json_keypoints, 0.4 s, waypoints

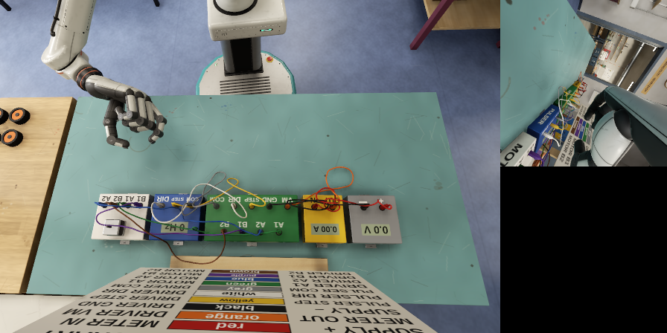R 685 -287 159, 95 12 -28, -13 99 -1, 30, tips 22 31 160, 22 103 162, 9 62 105, -14 57 93, -30 55 85. Base. Camera 984 15 774, -32 -2 -95, 8 100 -5
{"arm": {"points": [571.1, -301.6, 192.8, 688.8, -311.6, 159.6, 682.1, -261.8, 159.2], "thumb": [22.2, 30.9, 159.7], "index": [22.1, 103.2, 162.3], "middle": [8.9, 61.6, 105.2], "ring": [-14.2, 57.3, 93.4], "little": [-30.0, 55.2, 84.8]}, "base": [0.0, 0.0, 0.000]}

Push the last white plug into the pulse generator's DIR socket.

{"arm": {"points": [550.9, -309.7, 231.5, 671.1, -337.3, 198.4, 659.1, -251.0, 197.8], "thumb": [22.1, 4.2, 176.6], "index": [21.2, 130.3, 177.9], "middle": [8.9, 61.6, 105.3], "ring": [-14.3, 57.3, 93.4], "little": [-30.4, 55.1, 85.0]}}
